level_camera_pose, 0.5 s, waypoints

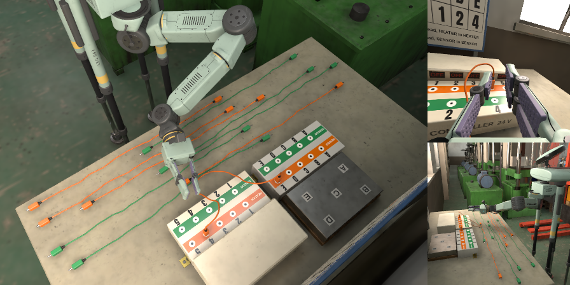R -55 860 369, 34 4 -94, -92 -19 -34, 21. Base. Camera 1009, 1 86 52, 100 -1 0
R486715342534504406408481466021 B500500500

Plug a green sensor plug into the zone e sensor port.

R502712361487502401401489513021
